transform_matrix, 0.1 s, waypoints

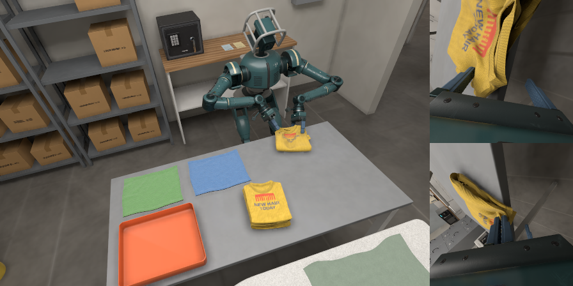R 442 -67 834, 67 35 -65, -69 -1 -72, 4. L 474 61 784, 65 -32 -68, -73 -2 -69, 110. Base. Camera 1484 -670 1818, -72 14 -68, 27 96 -9
right matrix: 0.263 -0.693 0.672 0.442 -0.936 -0.015 0.352 -0.067 -0.234 -0.721 -0.652 0.834; gripper: 0.004
left matrix: -0.204 -0.728 0.655 0.474 -0.947 -0.022 -0.320 0.061 0.247 -0.685 -0.685 0.784; gripper: 0.110
base: 0.000 0.000 0.000

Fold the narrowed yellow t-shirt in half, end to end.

right matrix: 0.261 -0.692 0.673 0.442 -0.937 -0.014 0.350 -0.066 -0.233 -0.721 -0.652 0.834; gripper: 0.000
left matrix: -0.210 -0.731 0.649 0.456 -0.946 -0.016 -0.324 0.071 0.247 -0.682 -0.688 0.784; gripper: 0.109
base: 0.001 0.000 0.000
